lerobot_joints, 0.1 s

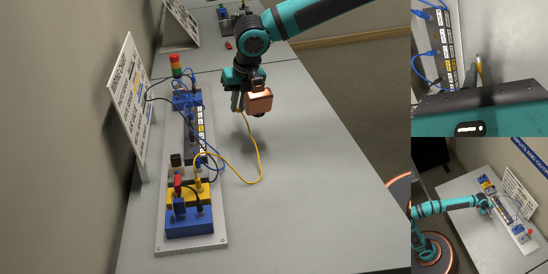R joints 25 -2 110 -13 57 -102, 608 -297 88, 15 -27 -95, -98 10 -19, 12. Camera 1005 703 627, -24 -83 -50, -93 35 -14
{"j1.pos": 24.7, "j2.pos": -1.7, "j3.pos": 110.4, "j4.pos": -12.6, "j5.pos": 56.8, "j6.pos": -101.8, "grip.pos": 11}

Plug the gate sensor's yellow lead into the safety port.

{"j1.pos": 28.1, "j2.pos": -3.0, "j3.pos": 110.4, "j4.pos": -1.2, "j5.pos": 55.7, "j6.pos": -102.0, "grip.pos": 0}
